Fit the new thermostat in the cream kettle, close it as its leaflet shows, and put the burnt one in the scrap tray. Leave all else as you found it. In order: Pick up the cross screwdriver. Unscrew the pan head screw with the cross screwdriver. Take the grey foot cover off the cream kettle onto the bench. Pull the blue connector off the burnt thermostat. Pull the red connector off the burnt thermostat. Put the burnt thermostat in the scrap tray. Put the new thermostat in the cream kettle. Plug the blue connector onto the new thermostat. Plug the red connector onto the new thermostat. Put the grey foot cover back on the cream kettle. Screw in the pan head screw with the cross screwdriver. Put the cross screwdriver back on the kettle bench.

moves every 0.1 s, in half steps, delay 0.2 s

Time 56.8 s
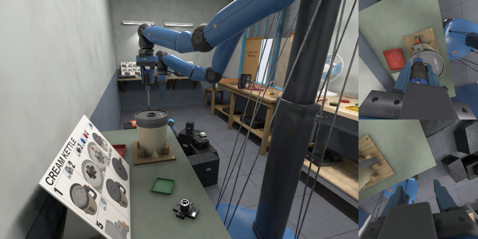C520 R477568538500600500503500600065e548530510 L462540490500600500598500478033e525489440

L502510498500442498500
L504510498500442500500
L504510500500442500500
L500510500500442498500
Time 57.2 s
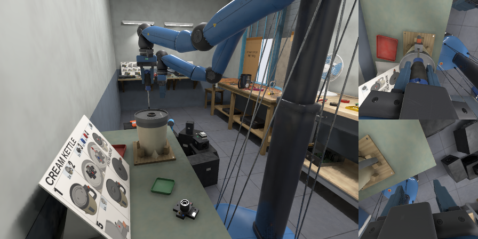C520 R477568538500600500503500600065e548530510 L462540490500600500598500521033e525488441

L502510496502442498500
L502510496502442498500
L500510500500442498500
L500510498500442498500
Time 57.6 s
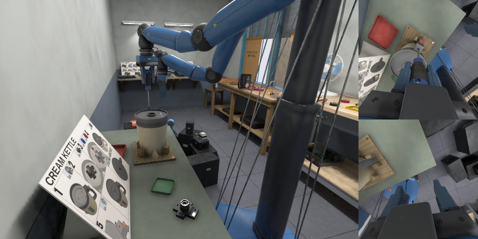C520 R477568538500600500503500600065e548530510 L462540489499600501580500560033e525489440

L500510498500442498500
L500510500500442498500
L502510500500442500500
L502510500500442500500
